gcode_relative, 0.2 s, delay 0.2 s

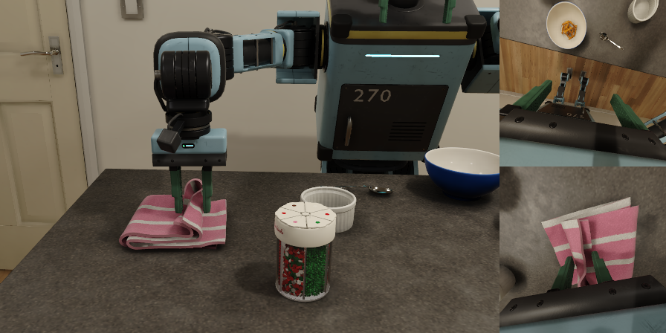R 656 -425 952, 0 1 -100, 6 -100 -1, 34. L 364 -31 1224, 0 0 -100, 0 -100 0, 110. Camera 1388 -294 1291, -94 -5 -35, -5 100 0

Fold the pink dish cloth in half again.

T1 G91 G1 X-4.0 Y15.6 Z9.8
